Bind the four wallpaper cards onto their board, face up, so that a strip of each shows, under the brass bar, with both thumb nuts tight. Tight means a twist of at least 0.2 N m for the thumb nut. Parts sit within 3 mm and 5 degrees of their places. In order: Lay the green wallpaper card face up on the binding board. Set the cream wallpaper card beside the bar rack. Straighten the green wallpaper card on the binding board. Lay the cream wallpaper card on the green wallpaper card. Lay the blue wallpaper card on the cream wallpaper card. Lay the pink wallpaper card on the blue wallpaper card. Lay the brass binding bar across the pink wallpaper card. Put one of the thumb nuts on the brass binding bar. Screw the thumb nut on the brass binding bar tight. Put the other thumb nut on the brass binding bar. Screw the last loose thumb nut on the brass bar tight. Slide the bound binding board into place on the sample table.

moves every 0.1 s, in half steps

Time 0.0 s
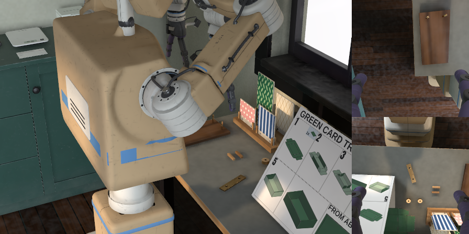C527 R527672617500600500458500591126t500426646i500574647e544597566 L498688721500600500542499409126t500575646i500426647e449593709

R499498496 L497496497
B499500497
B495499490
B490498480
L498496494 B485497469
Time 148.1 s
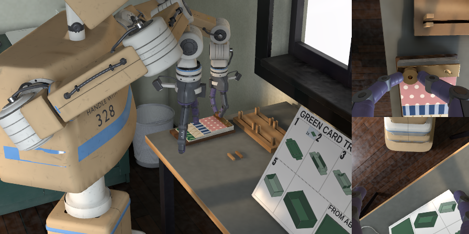C527 R506672566500600500525500597126t500426646i500574647e486597516 L534738720500600499535499406019t500518646i500482646e488641712

L496496498500574500500
L496496498500530500500
Lt500492497i500511497
Lt500496498i500506498
Lt500497499i500504499
Lt500499500i500502500
L497496500500494500500t500501500i500499500
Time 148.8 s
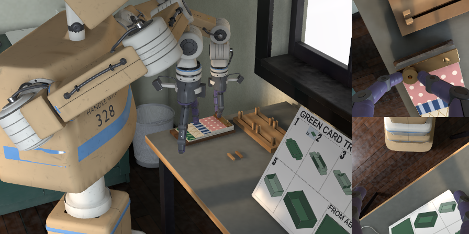C527 R506672566500600500525500597126t500426646i500574647e486597516 L534738720500600499513499401020t500518646i500481646e488641711

L497496500500476500500t500503500i500497500
L497496500500450500500t500504500i500495500
L497494497502418499500t500506500i500494500
L497494497502392499500i500496500
L499494498500382500500
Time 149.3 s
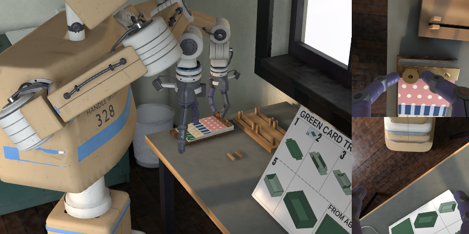C527 R506672566500600500525500597126t500426646i500574647e486597516 L534737720500600500563500422033t500525646i500476646e488640712

L497496500500376500500
L499496498500376500500
L497496497502374499500
L497496497500378500500
L496496498500376500500
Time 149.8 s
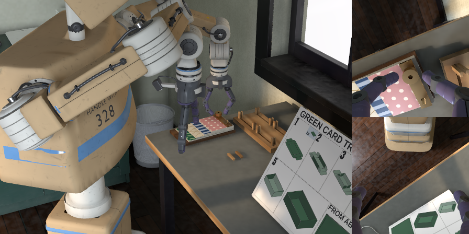C527 R506672566500600500525500597126t500426646i500574647e486597516 L534737719500600500598499521035t500526646i500475646e488641712

L496498498500376500500
L496496498501374502500
L496496498500376500500
L496496498500378500500
L496496498500376500500
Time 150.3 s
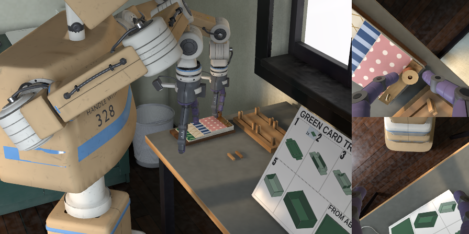C527 R506672566500600500525500597126t500426646i500574647e486597516 L535737719500600500525500597035t500526646i500475646e488641712

L499496498500376500500
L496498498500378500500
L496496498500378500500
L496496498500374500500
L497496497500374500500
